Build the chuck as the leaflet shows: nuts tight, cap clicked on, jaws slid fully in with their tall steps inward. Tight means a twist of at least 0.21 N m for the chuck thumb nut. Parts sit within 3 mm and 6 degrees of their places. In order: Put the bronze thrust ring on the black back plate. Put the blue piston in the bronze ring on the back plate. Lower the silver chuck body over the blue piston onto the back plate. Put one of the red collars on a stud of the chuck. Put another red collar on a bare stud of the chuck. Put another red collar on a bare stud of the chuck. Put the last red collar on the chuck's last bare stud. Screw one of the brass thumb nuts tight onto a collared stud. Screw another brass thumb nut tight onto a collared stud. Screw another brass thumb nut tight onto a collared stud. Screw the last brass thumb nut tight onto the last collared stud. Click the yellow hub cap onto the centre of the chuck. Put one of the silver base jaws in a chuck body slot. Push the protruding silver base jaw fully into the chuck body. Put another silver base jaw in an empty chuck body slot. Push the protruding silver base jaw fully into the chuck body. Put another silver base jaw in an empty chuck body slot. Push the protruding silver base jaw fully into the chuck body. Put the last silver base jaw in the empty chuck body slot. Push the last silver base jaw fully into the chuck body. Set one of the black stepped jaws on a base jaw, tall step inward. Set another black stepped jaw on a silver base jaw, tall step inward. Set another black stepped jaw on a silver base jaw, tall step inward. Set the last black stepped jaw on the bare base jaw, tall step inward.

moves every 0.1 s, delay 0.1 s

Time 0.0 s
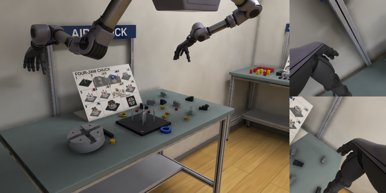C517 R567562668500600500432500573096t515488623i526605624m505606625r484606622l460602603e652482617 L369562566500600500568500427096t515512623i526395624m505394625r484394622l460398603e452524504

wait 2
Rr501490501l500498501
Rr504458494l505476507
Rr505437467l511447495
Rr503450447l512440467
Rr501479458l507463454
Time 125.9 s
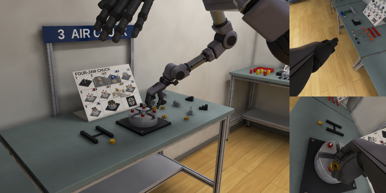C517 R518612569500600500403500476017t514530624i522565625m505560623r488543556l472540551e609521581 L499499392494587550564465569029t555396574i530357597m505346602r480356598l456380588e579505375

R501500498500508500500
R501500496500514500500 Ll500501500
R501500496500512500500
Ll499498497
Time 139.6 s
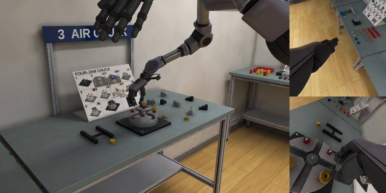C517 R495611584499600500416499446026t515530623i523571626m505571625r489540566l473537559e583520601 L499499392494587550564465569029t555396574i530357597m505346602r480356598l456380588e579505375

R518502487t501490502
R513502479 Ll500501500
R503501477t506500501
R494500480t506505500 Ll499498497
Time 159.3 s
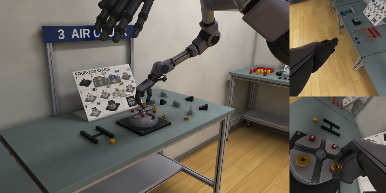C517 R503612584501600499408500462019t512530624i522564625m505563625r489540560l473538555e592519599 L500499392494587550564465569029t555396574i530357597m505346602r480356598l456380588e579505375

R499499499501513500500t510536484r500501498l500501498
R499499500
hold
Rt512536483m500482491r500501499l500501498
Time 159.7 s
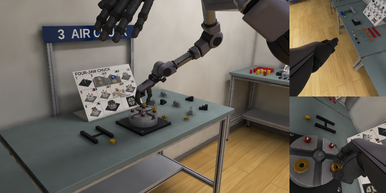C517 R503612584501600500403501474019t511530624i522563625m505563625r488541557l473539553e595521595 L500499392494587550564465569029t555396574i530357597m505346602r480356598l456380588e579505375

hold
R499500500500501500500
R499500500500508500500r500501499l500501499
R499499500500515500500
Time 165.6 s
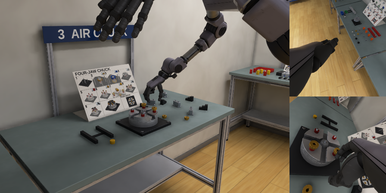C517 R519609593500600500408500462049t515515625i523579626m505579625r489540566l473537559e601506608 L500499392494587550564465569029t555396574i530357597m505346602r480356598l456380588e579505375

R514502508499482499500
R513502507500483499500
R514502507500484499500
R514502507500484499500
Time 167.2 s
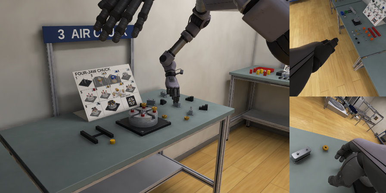C517 R552614610499600499525499403049t515515625i523579626m505579625r489540566l473537559e584498622 L499499392494587550564465569029t555396574i530357597m505346602r480356598l456380588e579505375

R513513506500484499500
R507510503501492499500 Ll499498497
R503505501501497499500 Ll499496495
R501501501
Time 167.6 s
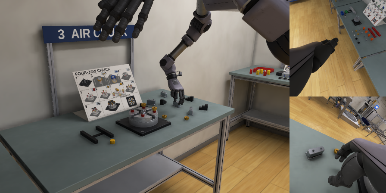C517 R556618612500600499539499408049t515515625i523579626m505579625r489540566l473537559e585503618 L500499392494587550564465569029t555396574i530357597m505346602r480356598l456381589e579505375

hold
hold
hold
B503502500
B513507500
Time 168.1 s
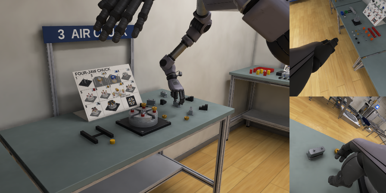C517 R556618612501600500539499408049t515515625i523579626m505579625r489540566l473537559e584503618 L499499392494587550564465569029t555396574i530357597m505346602r480356598l456380589e579505375

B527515500
B539522500
B546526500
B545526500
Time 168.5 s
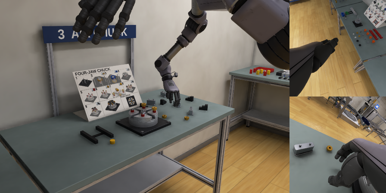C517 R546618603500600499539499408049t515515625i523579626m505579625r489540566l473537559e576503611 L490499383494587550564465569029t555396574i530357597m505346602r480356598l456380589e571505367

B538522500
B527515500
B513507500
hold
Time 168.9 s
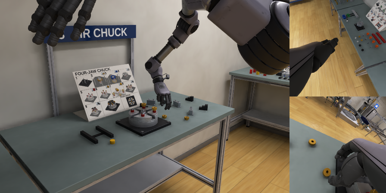C517 R533618591501600499539499408049t515515625i523579626m505579625r489540566l473537559e563503598 L477499371494587550564465569029t555396574i530357597m505346602r480356598l456380588e558505355

hold
hold
hold
hold
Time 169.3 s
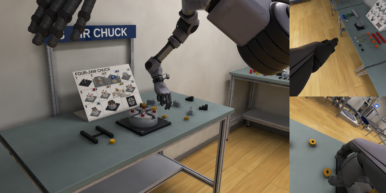C517 R534618592501600500539499408049t515515625i523579626m505579625r489540566l473537559e562503598 L478499372494587550564465569029t555396574i530357597m505346602r480356598l456380588e557505354

R500502500500494500500
R500504500500488500500
R500506499500483500500
R500507500501481500500
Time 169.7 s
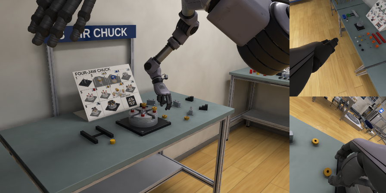C517 R534619592501600499549499413049t515515625i523579626m505579625r489540566l473537559e562505596 L477499372494587550564465569029t555396574i530357597m505346602r480356598l456380588e557505354

R500507500501482500500
R500505500500486500500
R500503500500492500500
hold
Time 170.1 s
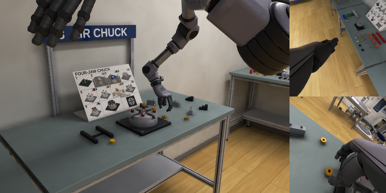C517 R534621592500600500568500427049t515515625i523579626m505579625r489540566l473537559e562510592 L477499372494587550564465569029t555396574i530357597m505346602r480356598l456380588e557505354

hold
hold
R501512500t500503500i500496500m500497500
R501524499t500505500i500495500m500495500
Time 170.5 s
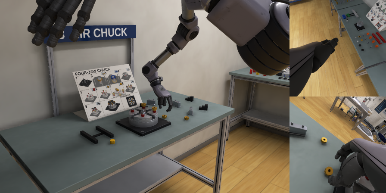C517 R534622592500600500568500427049t515515625i523579626m505579625r489540566l473537559e562511591 L477499372494587550564465569029t555396574i530357597m505346602r480356598l456380588e557505354

R501529497i500495500m500495500 Ll500501500
R500525499t500505500i499495500m500495500
R500515500t500505500i499494500m500495500 Ll499498497
Ri499494500m500495500 Ll499496495
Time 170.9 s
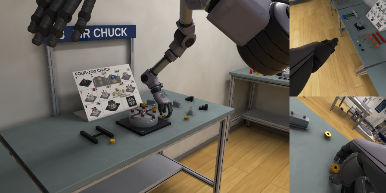C517 R534632592500600500568499427037t515520625i523572626m505572625r489540566l473537559e556520582 L477499372494587550564465569029t555396574i530357597m505346602r480356598l457382591e557505354

Rt500505500i499494500m500495500
R500500501t500505500i499494500m500495500
Rt500505500i499494500m500495500
Rt500506500i499494500m500495500
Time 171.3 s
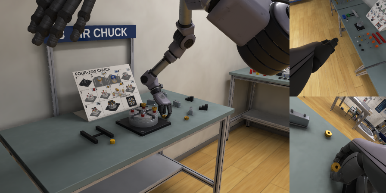C517 R534633591500600500568500427024t515526625i522564626m505565625r489540566l473537559e555521581 L477499372494587550564465569029t555396574i530357597m505346602r480356598l456381589e557505354

Rt500501499i500499499m500495500
Rt500506498i500496498m500498499
Rt501515496i499492498m500495498r500500498l500500498
Rt501518495i499491498m500495497r500500497
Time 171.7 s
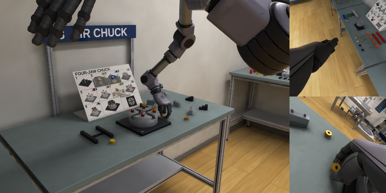C517 R534633592500600500568500427022t515526624i522563625m505564626r489540566l473537559e555521581 L477499372494587550564465569029t555396574i530357597m505346602r480356598l456380589e557505354

R500498500m500494497l500500497
R500486500500500501500t502516496i499490497m500493497r500500497
R498471499r500500497l500500498
R488459491499498500500t503517495l500500498
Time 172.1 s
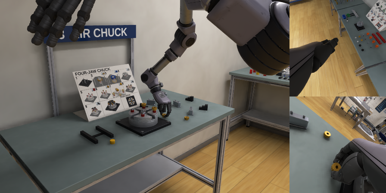C517 R534629591500600500568501427020t514528624i522563626m505564625r489540562l473537556e557519583 L477499372494587550564465569029t555396574i530357597m505346602r480356598l456380589e557505354

R476455479497495500500t503519494i499489496m500492496r500501497l500500498
R471454469497492500500t503521493i499488496m500491496l500501498
R472456463497490499500t503522493i499487496m500490496r500501497l500501498
R468467458498487500500l500501498
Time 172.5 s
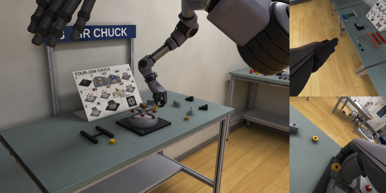C517 R525611582500600498574499433020t515528624i522562626m505563625r488541558l473538553e562508594 L477499372494587550564465569029t555396574i530357597m505346602r480356598l456380588e557505354

R463481455500485501500r500501498
R461498453502486501500
R463511456503489501500r500501499l500501499
R469514462502492500500
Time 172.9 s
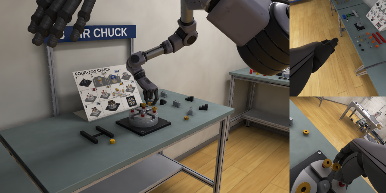C517 R509606562499600499586501450020t515528624i522562626m505563625r488542556l473539552e557523578 L477499372494587550564465569029t555396574i530357597m505346602r480356598l456380588e557505354

R479509471501494499500
R490504485
R497502494
Rt503519494i499489496m500492497l500501500
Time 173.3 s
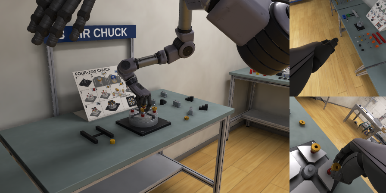C517 R503608554500600500589500454020t515528624i522562626m505563625r488543556l472540551e553530566 L477499372494587550564465569029t555396574i530357597m505346602r480356598l456380588e557505354

Rt503516496i499490497m500494498
hold
R499502501
R499505501i499490497
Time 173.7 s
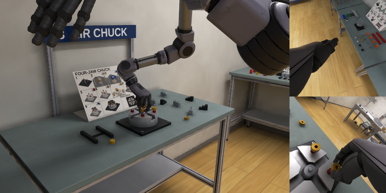C517 R503608554500600500589500454020t515528624i522563626m505563625r488543556l472540551e553530566 L477499372494587550564465569029t555396574i530357597m505346602r480356598l456380588e557505354

R499507501
R500507500
Ll500501500
Rt502517495
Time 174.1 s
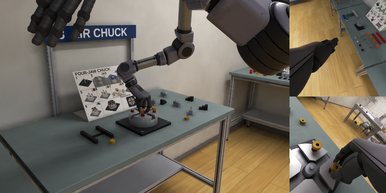C517 R503611554500600500589500454020t515528625i522563626m505563625r488543556l472540551e552531564 L477499372494587550564465569029t555396574i530357597m505346602r480356598l456380588e557505354

Rt503519494i499489496m500492497 Ll499498497
Rt503521493i499487495 Ll499496495
R500502500500501500500t503522493m500491497
R500502500500507499500i499487496m500491496
R501501500500517500500
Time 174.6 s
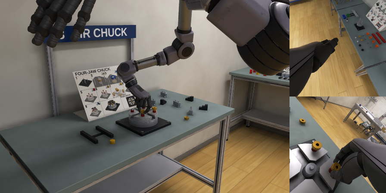C517 R503611554500600500588500453020t515528624i522562625m505563625r488543556l472540551e552531564 L477499372494587550564465569029t555396574i530357597m505346602r480356598l456381589e557505354

R501501500500531500500
R501502500500543500500
R501501500500550500500
R501501499500552501500
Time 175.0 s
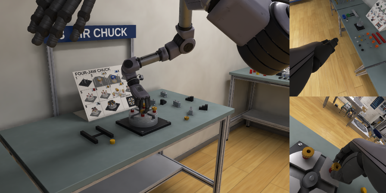C517 R503611554500600501558500418019t515528624i522562626m505563625r488543556l472540551e554526574 L477499372494587550564465569029t555396574i530357597m505346602r480356598l456380589e557505354

R501501499500552501500
R501501499499549501500
R500501500499531501500
R501501500499514500500
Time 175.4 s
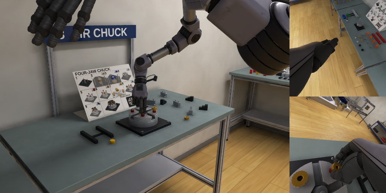C517 R503611554500600501493501400019t515528624i522562626m505563624r488543556l472540551e564515586 L477499372494586550564465569029t555396574i530357597m505346602r480356598l456380589e557505354

hold
hold
R499500500t503517495i499490497m500493498
R498499500t501506499i500497499m500498499
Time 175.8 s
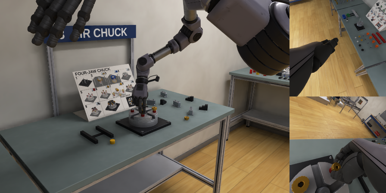C517 R503611554500600500488500401020t515528624i522562626m505563625r488543556l472540551e566513587 L477499372494587550564465569029t555396574i530357597m505346602r480356598l456380589e557505354

Rt500499500i500501500m500501500
R499500499
R499500497m500501500
R501500494t500500499i500501500
R507500490t500498500i500503500m500503500
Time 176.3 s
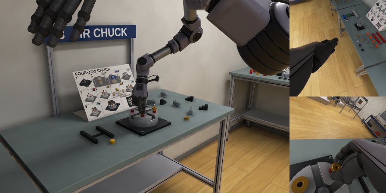C517 R502611554500600500488500401024t515525625i522564626m505564625r488543556l472540551e566514587 L477499372494587550564465569029t555396574i530357597m505346602r480356598l456380588e557505354

R512500485t500497500i501507500m500506500r500499503l500499502
R512501482500500500500t501500499m500505500r500499505l501498505
R507501481t501503499r500499505l501498506
R495500483t500504499r500499506l500499505
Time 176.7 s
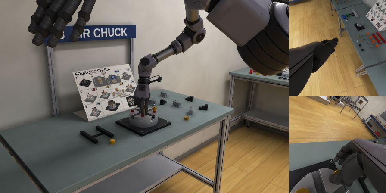C517 R506611549500600500488500401037t515518625i523570626m505570625r488542558l472539553e570515584 L478499372494587550564465569029t555396574i530357597m505346602r480356598l456380588e557505354

R484499488t499503499r500499505l500499503
R477500497t499503500r500499504l500499502
R475500507t496502500
R483500517t494497501l500500501
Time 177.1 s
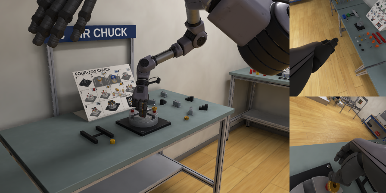C517 R502611543501600500487500401030t520526623i523571626m505570625r489540565l473537559e569519579 L478499372494587550564465569029t555396574i530357597m505346602r480356598l456380588e557505354

R495501522t494493501
R508501518t496491502
R517501512t499490502 Ll500501500
R522501502t501493501
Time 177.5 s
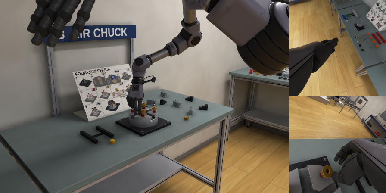C517 R498611550500600500488500401031t511525624i523571626m505570625r489540566l473537559e564517583 L477499372494587550564465569029t555396574i530357597m505346602r480356598l456380588e557505354

R524501494t504496500 Ll499498497
R519501487t506501500 Ll499496495
R509501482t506506500
R495501484t504507500
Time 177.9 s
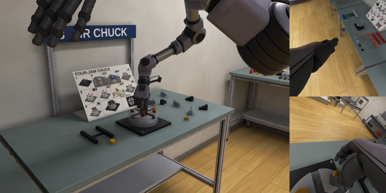C517 R506611548500600501488501401041t514515625i523571626m505570625r489540566l473537559e571516582 L478499372494587550564465569029t555396574i530357597m505346602r480356598l456381589e557505354

R484500488t502506500
R478500498t500505499
R475500507t496504499
R482500517t494499500
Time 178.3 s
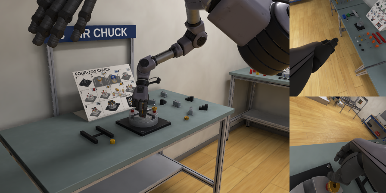C517 R502611543501600500487500401031t522525624i523571626m505570625r489540566l473537559e569519579 L478499372494587550564465569029t555396574i530357597m505346602r480356598l456381589e557505354

R494500522t493493501
R508501519t495490502
R517502513t497488502
R523502503t500489502
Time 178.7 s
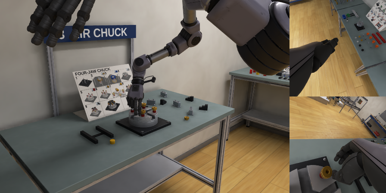C517 R498611549500600500488500401027t512529623i523571626m505570625r489540566l473537559e564517583 L477499372494587550564465569029t555396574i530357597m505346602r480356598l456380589e557505354

R525502495t504493501
R519501487t507500500
R509500483t506505500
R495500484t504507500
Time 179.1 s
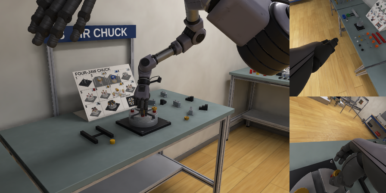C517 R506611549500600500488500401042t513514625i523571626m505570625r489540566l473537559e570515583 L478499372494587550564465569029t555396574i530357597m505346602r480356598l456380589e557505354

R484500488t502506500
R478500497t500506499
R476500507
R481500516
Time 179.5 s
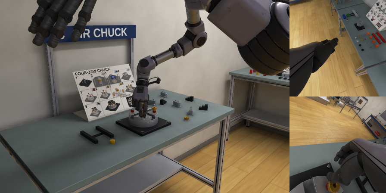C517 R503611544501600500487500401033t523523624i523571626m505570625r489540566l473537559e569519579 L478499372494587550564465569029t555396574i530357597m505346602r480356598l456380588e557505354

R493500522t492494501
R508501520t494491502
R518502514t496489502
R523502504t500489502
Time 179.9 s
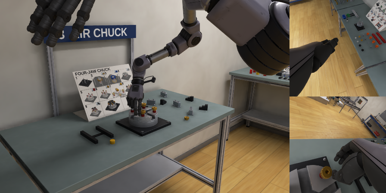C517 R498611549500600500488500401026t512529623i523571626m505570625r489540566l473537559e564518583 L477499372494587550564465569029t555396574i530357597m505346602r480356598l456380588e557505354

R525502495t505493501
R519501486t507499500
R509501482t507505500
R495500484t504506500
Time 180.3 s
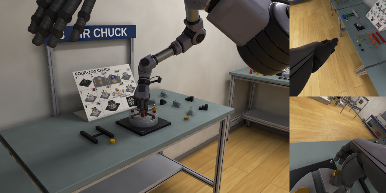C517 R506611549500600500488500401041t513514625i523571626m505570625r489540566l473537559e570515583 L478499372494587550564465569029t555396574i530357597m505346602r480356598l456380588e557505354

R484500488t502506500
R478500497t499505500
R475500507t496504499
R482500518t494499500
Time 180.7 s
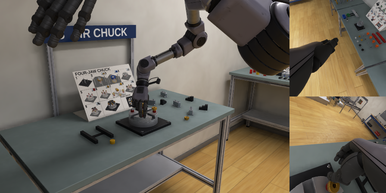C517 R501611543501600500487500401029t522527624i523571626m505570625r489540566l473537559e567520579 L478499371494587550564465569029t555396574i530357597m505346602r480356598l456380588e557505354

R494500523t493493501 Ll500501500
R508501519t495490501
R518502513t497488501 Ll499497497
R523502503t500490501
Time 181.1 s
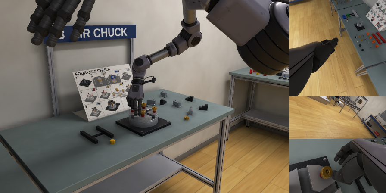C517 R498611549500600500488500401028t512528623i523571626m505570625r489540566l473537559e564518583 L477499372494587550564465569029t555396574i530357597m505346602r480356598l457382591e557505354

R525501495t504494501
R518501487t507501501
R509501483t507506500 Ll500501500
R495500484t504507500
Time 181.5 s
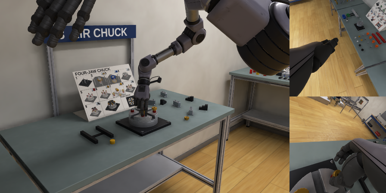C517 R506612549500600500488501401042t513514625i523571626m505570625r489540566l473537559e570516583 L478499372494587550564465569029t555396574i530357597m505346602r480356598l456379587e557505354

R484500488t502506500
R478500497t500505500 Ll499497496
R475500507t496504499
R482500518
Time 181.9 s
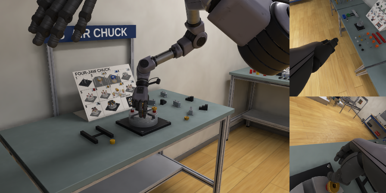C517 R502612543501600500487500401032t522524624i523571626m505570625r489540566l473537559e569520578 L478499372494587550564465569029t555396574i530357597m505346602r480356598l457382590e557505354

R494501522t492494501
R508501519t494490502
R518501513t497488502
R523502504t500488501
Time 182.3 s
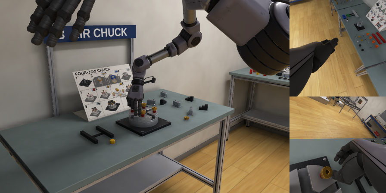C517 R498611550500600500488500401029t510527624i523571626m505570625r489540566l473537559e565517584 L477499372494587550564465569029t555396574i530357597m505346602r480356598l456380589e557505354

R525502495t505493501
R518501487t507500501
R508500483t506505500
R495500484t504506500
